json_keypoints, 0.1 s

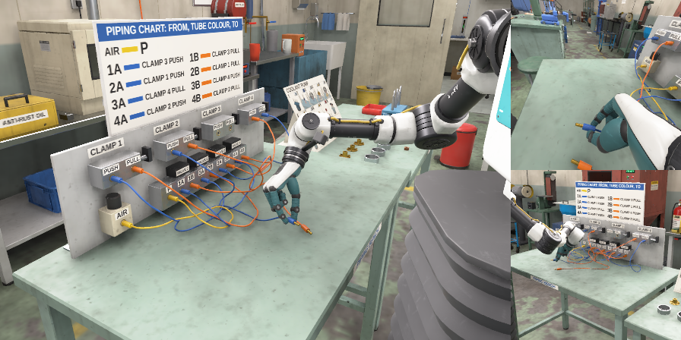R 366 -312 53, -27 40 -88, 84 54 -1, 1, tips 17 34 124, 16 56 125, 6 45 63, -10 42 56, -22 42 51. Base. Camera 353 537 528, 10 -92 -38, -99 -11 1
{"arm": {"points": [398.5, -360.0, 158.1, 357.2, -318.0, 53.0, 375.2, -306.4, 52.8], "thumb": [16.5, 34.2, 124.1], "index": [16.0, 56.1, 125.3], "middle": [6.4, 45.1, 62.7], "ring": [-10.0, 42.5, 55.9], "little": [-21.6, 42.0, 50.6]}, "base": [0.0, 0.0, 0.000]}

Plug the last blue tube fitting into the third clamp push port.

{"arm": {"points": [401.9, -358.1, 165.2, 369.7, -310.4, 59.5, 388.0, -302.5, 59.4], "thumb": [17.7, 48.9, 119.1], "index": [18.5, 42.1, 119.8], "middle": [6.3, 45.1, 63.2], "ring": [-10.5, 42.0, 56.6], "little": [-21.0, 41.3, 51.1]}}
